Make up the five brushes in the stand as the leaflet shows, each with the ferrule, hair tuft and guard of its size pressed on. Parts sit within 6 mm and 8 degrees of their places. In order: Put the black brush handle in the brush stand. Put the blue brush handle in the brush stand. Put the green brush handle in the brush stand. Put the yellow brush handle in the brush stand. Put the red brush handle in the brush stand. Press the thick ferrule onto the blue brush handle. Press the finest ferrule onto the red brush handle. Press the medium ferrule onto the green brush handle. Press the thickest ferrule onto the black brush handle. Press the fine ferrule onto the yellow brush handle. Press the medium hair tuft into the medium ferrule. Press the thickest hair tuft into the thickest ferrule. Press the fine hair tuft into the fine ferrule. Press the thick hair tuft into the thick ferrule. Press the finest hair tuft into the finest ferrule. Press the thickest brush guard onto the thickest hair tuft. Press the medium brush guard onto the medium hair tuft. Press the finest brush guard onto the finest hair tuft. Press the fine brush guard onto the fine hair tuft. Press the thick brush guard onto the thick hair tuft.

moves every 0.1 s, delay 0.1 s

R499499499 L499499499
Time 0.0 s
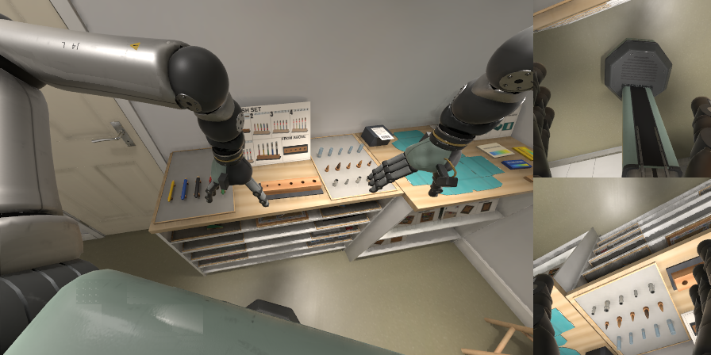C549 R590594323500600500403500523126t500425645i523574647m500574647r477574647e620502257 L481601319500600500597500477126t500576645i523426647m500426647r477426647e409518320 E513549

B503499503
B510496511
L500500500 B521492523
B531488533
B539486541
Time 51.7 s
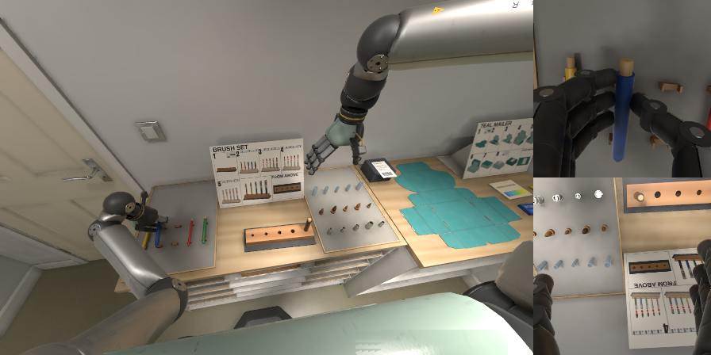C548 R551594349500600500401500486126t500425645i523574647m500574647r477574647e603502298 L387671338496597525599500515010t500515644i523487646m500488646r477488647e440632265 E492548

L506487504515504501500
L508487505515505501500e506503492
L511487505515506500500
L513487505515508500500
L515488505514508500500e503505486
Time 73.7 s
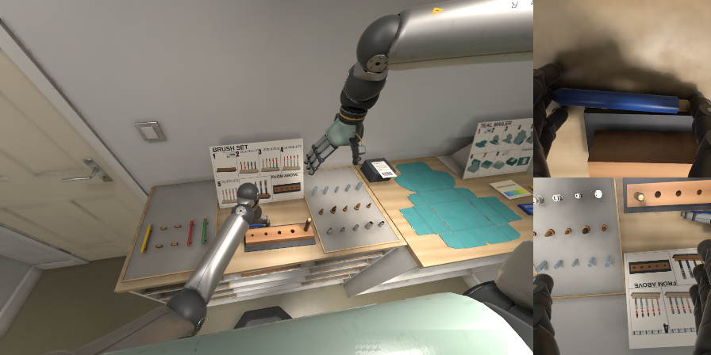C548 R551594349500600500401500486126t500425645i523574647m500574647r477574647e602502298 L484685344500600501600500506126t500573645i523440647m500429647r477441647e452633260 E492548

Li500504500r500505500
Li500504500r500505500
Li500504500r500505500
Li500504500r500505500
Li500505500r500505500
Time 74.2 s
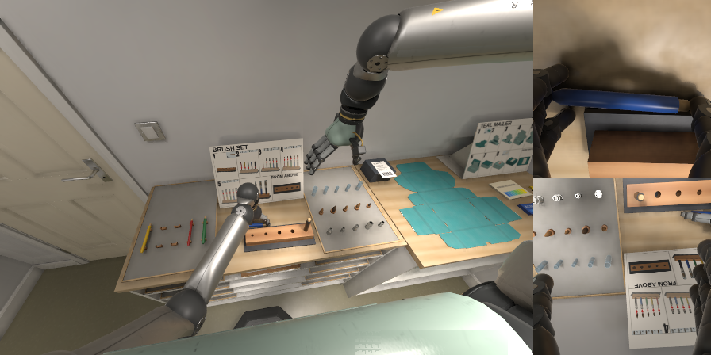C548 R551594349500600500401500486126t500425645i523574647m500574647r477574647e602502298 L484685344500600501600500506126t500573645i523445647m500429647r477448647e452633260 E492548

Li500505500r500505500
Li500505500r500505500
Li500505500r500505500
Li500505500r500505500
Li500505500r500505500
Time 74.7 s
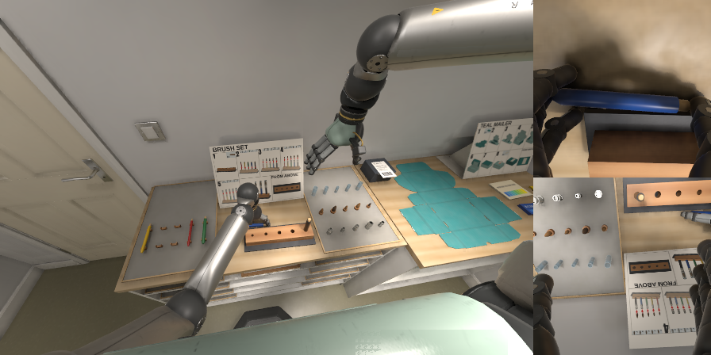C548 R551594349500600500401500486126t500425645i523574647m500574647r477574647e602502298 L484685344500600501600500506126t500573645i523453647m500429647r477455647e452633260 E492548

Li500505500r500505500
Lt500500499i500496500m500499499r500496500
Lt500502499i500496500
hold
Lt500499500i500496500m500501500r500496500
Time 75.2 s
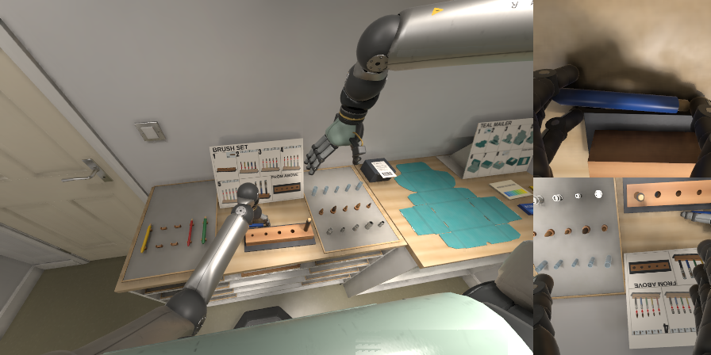C548 R551594349500600500401500486126t500425645i523574647m500574647r477574647e602502298 L484685344500600501600500506126t500574644i523453647m500428646r477454647e452633260 E492548

Lt500499500i500496500r500496500
Li500496500m500502500r500496500
Lt500499500i500496500r500496500
Lm500502501r500496500
Li500497500m500503501r500496500
Lt500498500m500504501r500496499
Li500498500r500496500
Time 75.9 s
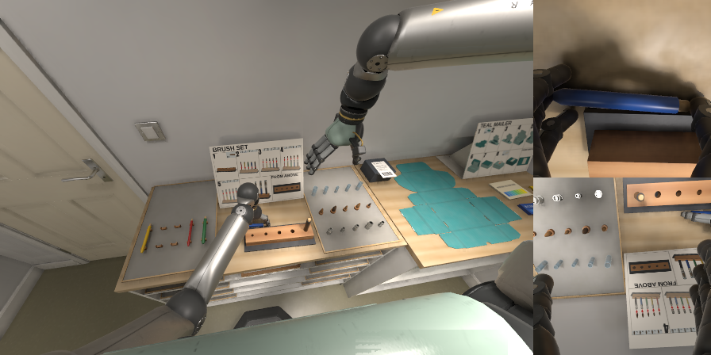C548 R551594349500600500401500486126t500425645i523574647m500574647r477574647e602502298 L484685344499600501600501506126t500573644i523447647m500430646r477449647e452633260 E492548

Lt500498501i500498500
Lr500499500
Li500498500r500500501
Li500498500m500502501
hold
hold
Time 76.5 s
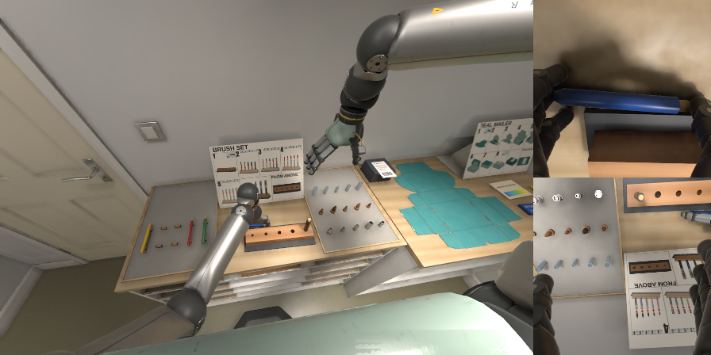C548 R551594349500600500401500486126t500425645i523574647m500574647r477574647e602502298 L484685344499600501600500506125t500573644i523444647m500431646r477446647e452633260 E492548

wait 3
L499499498i500498500r500497500
L499498498r500496500
Li500498500
L499498499i500498500r500497500
L499498499i500498500
Li500498500r500498500
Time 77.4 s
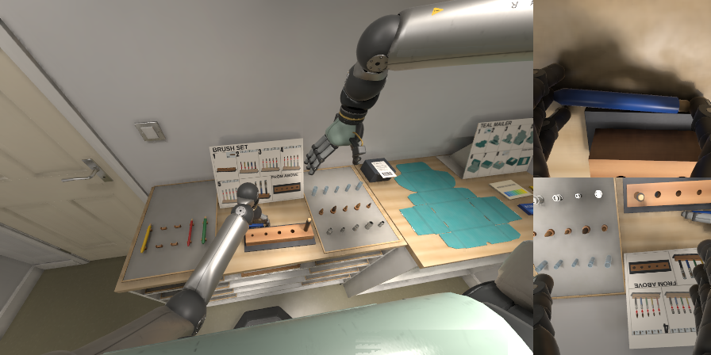C548 R551594349500600500401500486126t500425645i523574647m500574647r477574647e602502298 L484684344500600501600500506125t500573644i523441647m500430646r477442647e451633260 E492548

hold
hold
Lt500498500i500498500r500497500
hold
Li500498500
Li500498500r500497500
Li500498500
Li500498500r500497500
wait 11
Lt500495502i500498500r500497500
Lm500503501
Li500498500r500497499
Lt500497501i500498500m500505501r500498500
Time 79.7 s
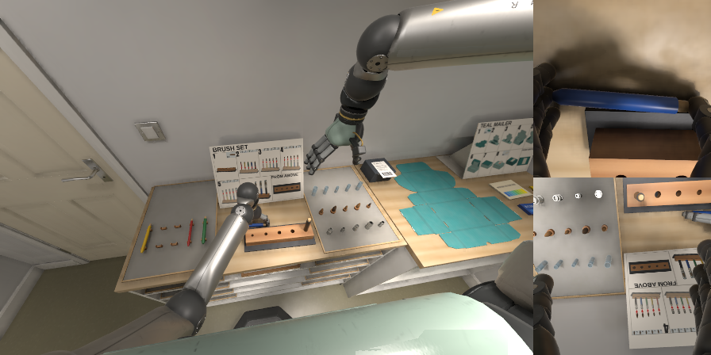C548 R551594349500600500401500486126t500425645i523574647m500574647r477574647e602502298 L483684344500600501600500506124t500571644i523433647m500429646r477431647e451633260 E492548

Li500498500
Li500498500r500499500
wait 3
L499497499
L499496499
L498493500
L498491501
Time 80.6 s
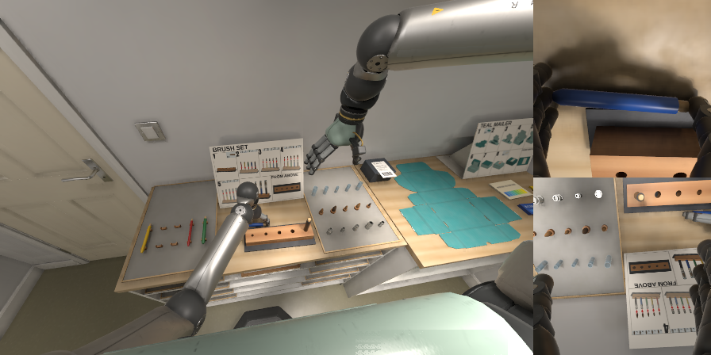C548 R551594349500600500401500486126t500425645i523574647m500574647r477574647e602502298 L483683344500600501600500506124t500571644i523431647m500430646r477430647e451633260 E492548

L497490502
L494490501499499500500
L485490500499496500500
L477491499500494499500
L470493497500491499500
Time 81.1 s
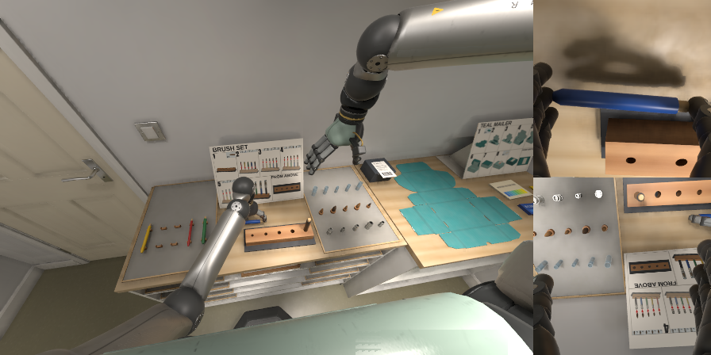C548 R551594349500600500401500486126t500425645i523574647m500574647r477574647e602502298 L479678345500600500599500510124t500571644i523431647m500430646r477430647e450633261 E492548

L465494496499489500500
L466495496499489500500
L469496496500489500500
L474497496500490500500
L477498496500489500500
